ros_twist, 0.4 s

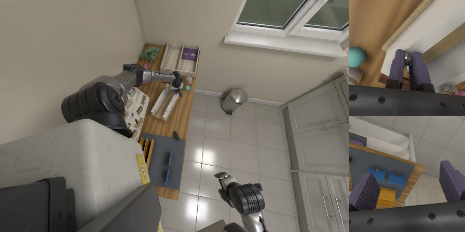R 357 -130 1190, 0 0 -100, 0 -100 0, 94. L 384 567 954, 0 0 -100, -98 21 0, 13. Base. Head 70 69. Camera 179 52 1806, 12 34 -93, 94 -34 0

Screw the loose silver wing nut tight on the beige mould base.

right_twist: {linear: {x: 0.000, y: 0.000, z: 0.000}, angular: {x: 0.00, y: 0.00, z: 0.00}}
right_gripper: {position: 0.094}
left_twist: {linear: {x: 0.001, y: -0.002, z: 0.000}, angular: {x: 0.00, y: -0.01, z: -0.17}}
left_gripper: {position: 0.000}
cmd_vel: {linear: {x: 0.000, y: 0.000}, angular: {z: 0.000}}
head: {pan: 0.00, tilt: 0.00}
